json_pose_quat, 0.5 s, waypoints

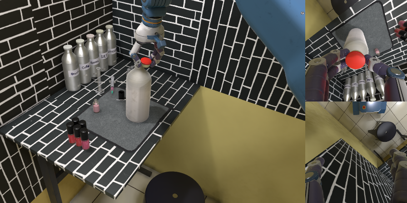R 549 -225 443, 0 0 -100, 0 100 0, 126, tips 0 -75 146, 12 74 147, -12 74 147. L 706 344 277, 17 3 -98, -19 98 0, 26, tips 0 23 146, 12 -21 147, -12 -20 146. Camera -39 563 703, 75 -26 -61, -28 -96 7
{"right": {"position": [0.549, -0.225, 0.443], "rotation": [0.001, 0.000, -1.000, 0.000], "gripper": 0.126, "thumb": [0.000, -0.075, 0.146], "index": [0.012, 0.074, 0.147], "middle": [-0.012, 0.074, 0.147]}, "left": {"position": [0.706, 0.344, 0.277], "rotation": [0.087, -0.096, 0.992, 0.008], "gripper": 0.026, "thumb": [0.000, 0.023, 0.146], "index": [0.012, -0.021, 0.147], "middle": [-0.012, -0.020, 0.146]}}

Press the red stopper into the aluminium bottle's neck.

{"left": {"position": [0.745, 0.350, 0.281], "rotation": [0.099, -0.095, 0.991, 0.008], "gripper": 0.024, "thumb": [0.000, 0.021, 0.145], "index": [0.012, -0.019, 0.147]}}
